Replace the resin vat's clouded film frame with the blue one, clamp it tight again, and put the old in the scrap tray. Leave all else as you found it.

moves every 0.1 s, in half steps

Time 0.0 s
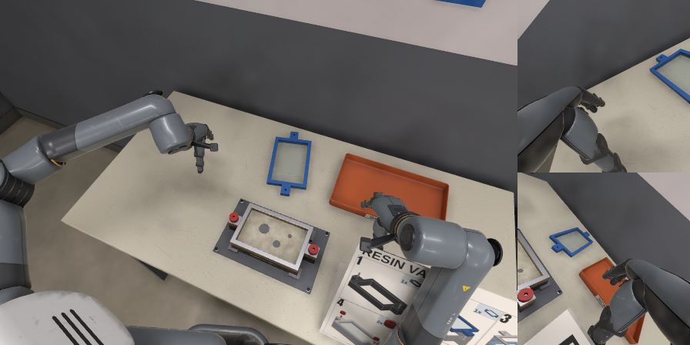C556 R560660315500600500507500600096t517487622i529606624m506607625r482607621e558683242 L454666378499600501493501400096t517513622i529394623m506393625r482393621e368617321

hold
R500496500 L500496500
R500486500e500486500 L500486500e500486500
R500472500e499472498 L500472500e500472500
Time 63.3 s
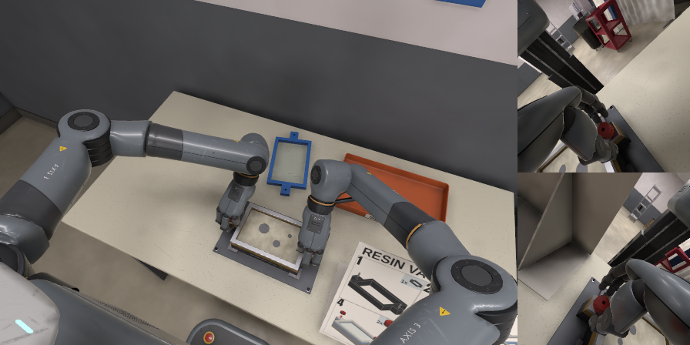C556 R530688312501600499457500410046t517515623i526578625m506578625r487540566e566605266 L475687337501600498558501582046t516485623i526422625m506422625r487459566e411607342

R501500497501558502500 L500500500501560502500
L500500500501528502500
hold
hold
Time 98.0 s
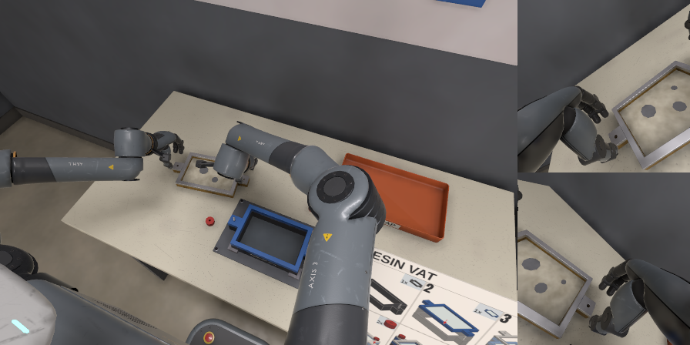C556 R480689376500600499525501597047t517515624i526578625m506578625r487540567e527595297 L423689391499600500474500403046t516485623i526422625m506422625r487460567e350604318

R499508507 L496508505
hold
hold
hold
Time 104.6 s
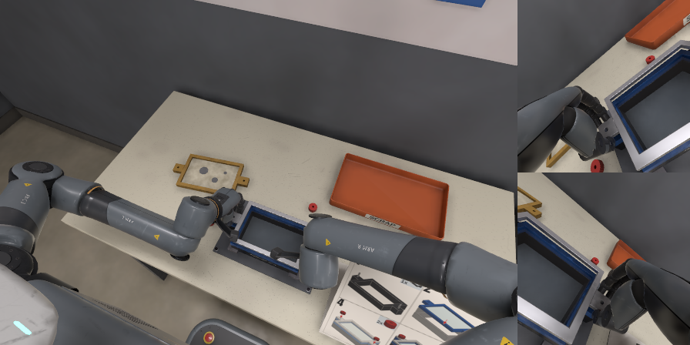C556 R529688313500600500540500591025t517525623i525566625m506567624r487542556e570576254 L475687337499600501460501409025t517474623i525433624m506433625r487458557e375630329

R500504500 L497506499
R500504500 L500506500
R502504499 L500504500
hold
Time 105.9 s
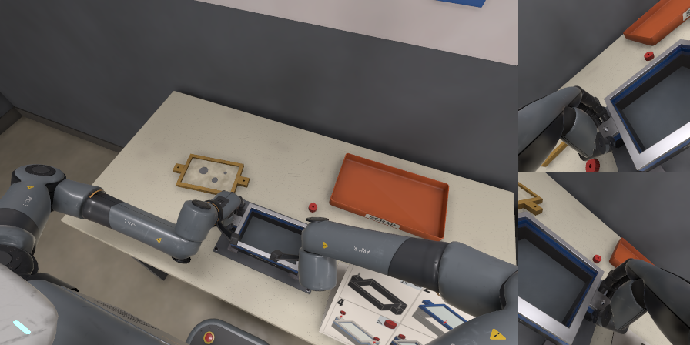C556 R529692313500600500540500591025t517525623i525566625m506567624r487542556e570578255 L475691336499600501460501409025t517474623i525433624m506433625r487458557e375631328

Rt500501500i500499500m500499500 L500500500500498500500t500501500i500501500m500501500
Rt500499500i500501500m500501500 Li500499500m500499500
R500500500500502500500t500499500i500502500m500502500 L499502498500500500500t500501500i500498500m500498500
Rt500498500i500502500m500503500 L499502498500502500500t500501500i500498500m500498500
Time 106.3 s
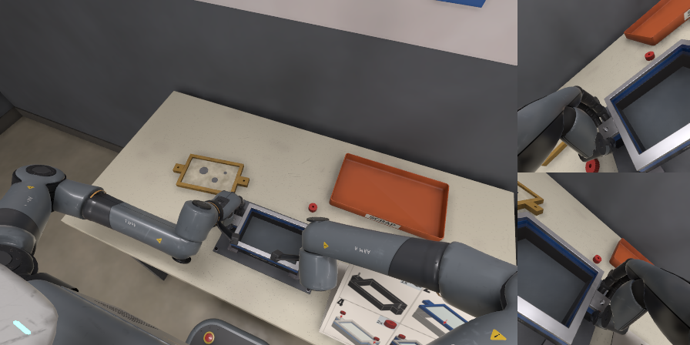C556 R529692313500600500540500592029t517523623i525568625m506568624r487542556e570578255 L475691336499600501460501408028t517476623i526431625m506431625r487458557e375632328

R500496500500502500500t500498500i500503500m500503500 L500496500500504500500t500503500i500497500m500497500e498490505
R500474500t500492500i501509500m500509500r500499504 L501474502500502500500t500508500i501492500m500491500r500501504e499482510
R501452506500498500500t500493500i501509500r500498506 L497454502500498500500m500492500r500501505e496478509
R506456543t500496500r500498506 L479456503500494500500r500502506
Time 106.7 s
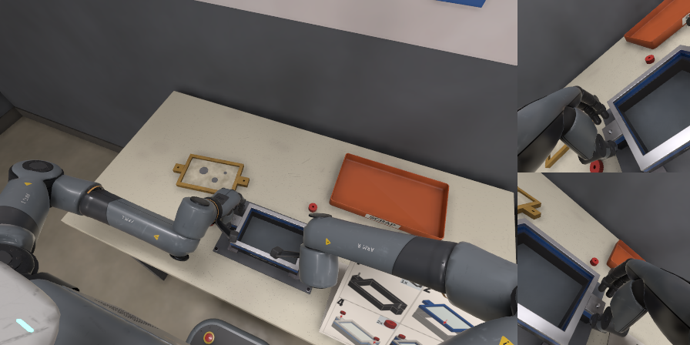C556 R530688313500600500541500591040t517518623i526574625m506574625r487541559e570575253 L475688337499600501459501409039t517481623i526425625m506425625r487459559e375629329

R511474581500500500500t500499500r500500506 L460470507500490500500r500501505
R516490606500502500500r500500504 L449490511500488500500r500500504
R518502614r500500503e471504562 L446502514500490500500
R518512609500502500500e469514563 L447514512498490501500r500500502
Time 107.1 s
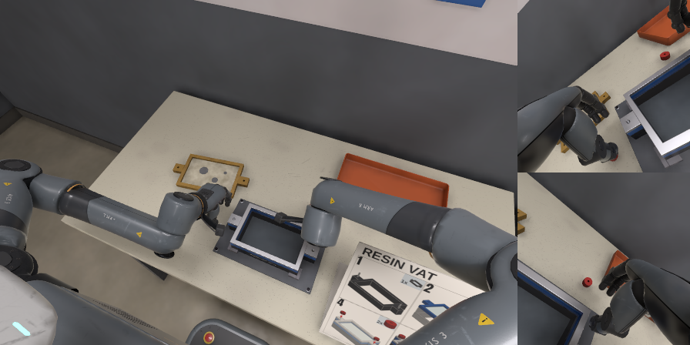C556 R533684334500600499541500591046t517516623i526578625m506578625r487540566e565574263 L465683338500600502466501406045t517484623i526422625m506422625r487460566e366624326

R517520599e468526562 L449524508498490501500r500500501
R513534571 L463536503500492500500
R507542544 L475544500
R505530520 L488532500500498500500
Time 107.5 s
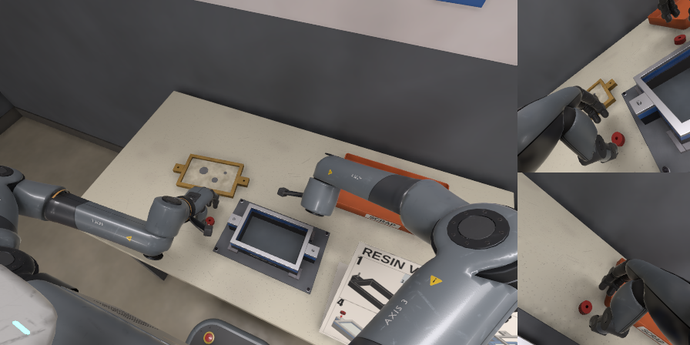C556 R535690350500600499541501591046t517516623i526578625m506578625r487540566e559580274 L456690339499600501472501404046t517484623i526422625m506422625r487460567e360624322

hold
hold
hold
hold
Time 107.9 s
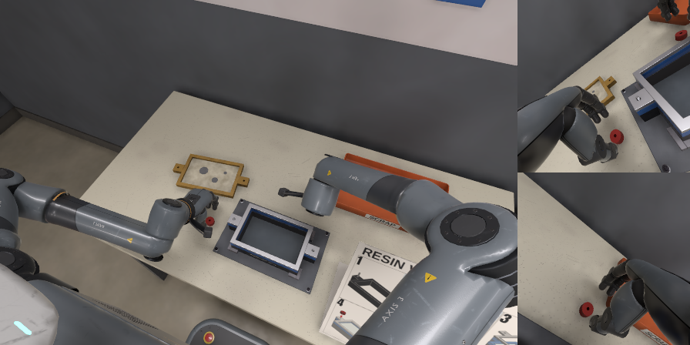C556 R535692351500600500541500591046t517516623i526578625m506578625r487540566e559581274 L456691339499600501472501404046t517484623i526422625m506422625r487460567e360624321

hold
R497520502 L500520504
R495540503 L499540507
R497548502 L498546505e508516498
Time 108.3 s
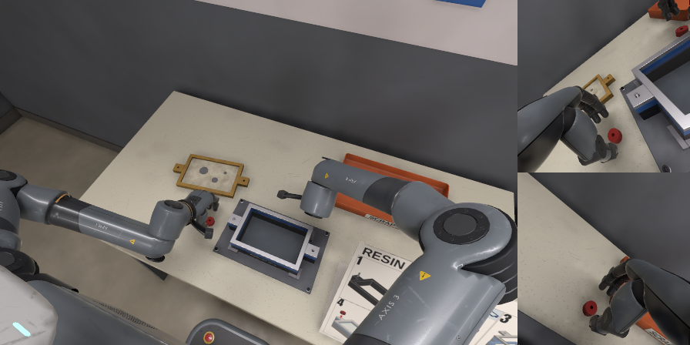C556 R535696351500600500541500591046t517516623i526578625m506578625r487540566e558585276 L456696340499600501472501404046t517484623i526422625m506422625r487460567e360626321

R497546502 L499542503e509514500
R498536501 L499534503
R500524500 L500526500
R499512498 L499512498
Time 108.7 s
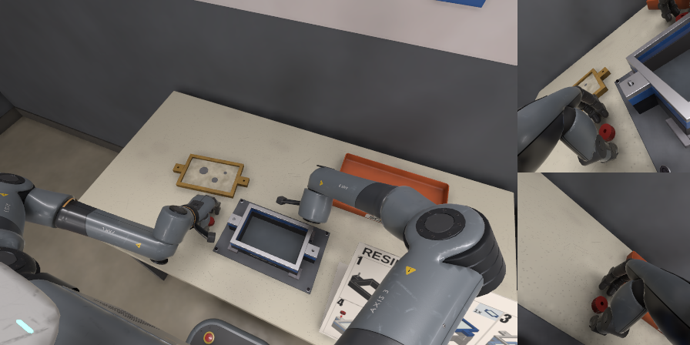C556 R534704352500600500541500591046t517516623i526578625m506578625r487540566e557590278 L456703341499600501472501404046t517484623i526422625m506422625r487460567e361629321

R499504498 L499504498
hold
hold
Rt500506500i499494500m500494500 L500500500500498500500t500495500i499505500m500506499
R500500500500498500500t500511500i499489500m500489500 Lt500489501i499511500m500512500
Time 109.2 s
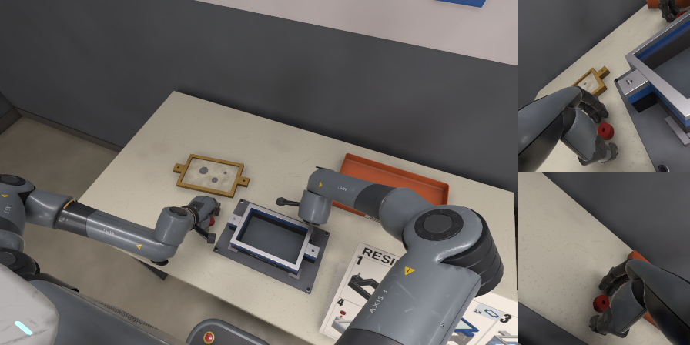C556 R534704352500600500541500591044t517517623i526577625m506576625r487540566e557591278 L456704341499600501473501404044t517483623i526423625m506423625r487460567e361629320

R500500500500500500500t500512500i499487500m500488500 Lt500489500i499512500m500512500
Rt500510500i499488500m500489500 L500498500500502500500t500490500i499512500m500511500
R498502501500502500500t500507500i499493500m500495500 Lt500496500i500505500m500506500
R498502501500502500500t500499500i500498500m500500499 L501500502500502500500t500502500m500501500
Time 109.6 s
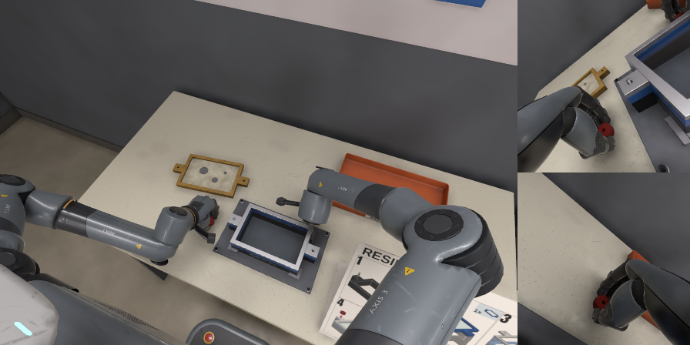C556 R534704352500600500542500591021t516527624i525564625m506564625r487540566e557591278 L456704341499600501472501404021t516473624i525436625m506436625r487460567e361629320

R500502500t501508498i500496498m500497498r500500499 Lt501493498i500503499m500503498r500500499
R500498500t502517495i499492497m500492497r500500497 L500496500t502483495i499507498m500507497r500500497
R500476500500498500500t503522492i499489496m500490496 L500476500500498500500t503477492i499510496m500510495
R500450500r500500497 L500450500t502479493i499511496r500500497
